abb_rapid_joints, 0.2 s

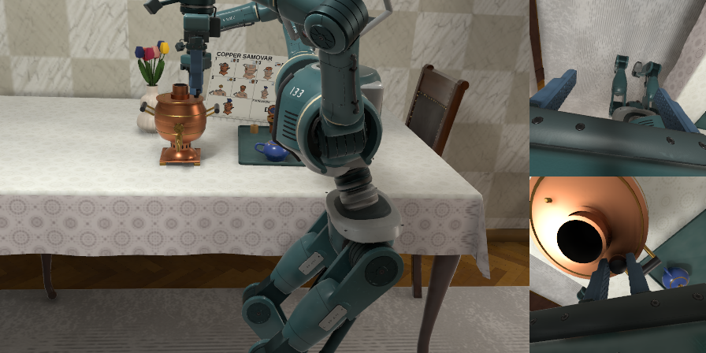R joints -2 129 -15 94 -50 74 28, 364 -524 1025, 0 0 -100, -57 -82 0, 24. L joints -13 144 46 95 145 -101 40, 351 224 1230, 0 0 -100, 0 -100 0, 110. Torso joints 340. Base. Camera 334 1353 1466, -11 -92 -37, -99 9 5
T_ROB_R: MoveAbsJ [-2.2,128.9,-15.2,93.7,-50.4,73.5,28.2], vmax, fine, tool0;
T_ROB_R: g_MoveTo 24.4;
T_ROB_L: MoveAbsJ [-12.8,143.6,46.0,94.9,145.1,-101.2,39.9], vmax, fine, tool0;
T_ROB_L: g_MoveTo 110.0;
Set_torso [340.1];
Set_base [0.0,0.0,0.0];

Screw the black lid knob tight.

T_ROB_R: MoveAbsJ [-2.2,128.8,-15.3,93.7,-50.5,73.4,28.2], vmax, fine, tool0;
T_ROB_R: g_MoveTo 29.4;
Set_base [0.1,0.1,0.0];
